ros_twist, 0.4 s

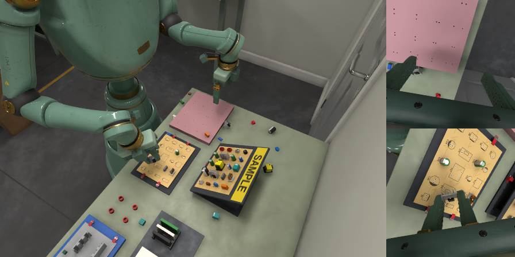R 320 -234 866, 22 26 -94, 69 64 34, 23. L 389 134 897, 0 0 -100, 0 100 0, 110. Base. Camera 650 -555 1585, -30 54 -79, 86 51 1

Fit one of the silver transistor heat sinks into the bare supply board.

right_twist: {linear: {x: 0.008, y: 0.001, z: -0.001}, angular: {x: 0.40, y: 0.39, z: -0.39}}
right_gripper: {position: 0.020}
left_twist: {linear: {x: 0.000, y: 0.000, z: 0.000}, angular: {x: 0.00, y: 0.00, z: 0.00}}
left_gripper: {position: 0.110}
cmd_vel: {linear: {x: 0.000, y: 0.000}, angular: {z: 0.000}}
